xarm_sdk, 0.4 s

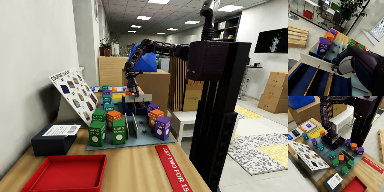R 442 -65 120, -25 10 -96, 14 99 6, 0, tips 12 33 104, 20 43 105, 5 46 105, -8 35 47, -18 35 43. Base. Camera 583 772 386, -21 -93 -30, -98 21 4
arm.set_servo_cartesian([441.8, -65.0, 120.4, 176.3, -15.0, 172.7])
arm.set_gripper_position(0)
arm.move_thumb(11.8, 32.9, 104.3)
arm.move_index(20.4, 42.6, 105.4)
arm.move_middle(4.9, 45.7, 105.3)
arm.move_ring(-8.2, 35.4, 46.9)
arm.move_little(-18.3, 34.7, 43.1)
base.move(0.0, 0.0, 0.0)

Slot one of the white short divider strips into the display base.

arm.set_servo_cartesian([440.7, -64.9, 120.7, 176.3, -15.1, 169.9])
arm.move_thumb(13.8, 44.0, 101.2)
arm.move_index(18.0, 36.9, 103.4)
arm.move_middle(4.8, 40.7, 103.2)
arm.move_ring(-8.2, 36.1, 46.9)
arm.move_little(-18.1, 34.8, 43.2)
base.move(-0.1, 0.2, 0.0)
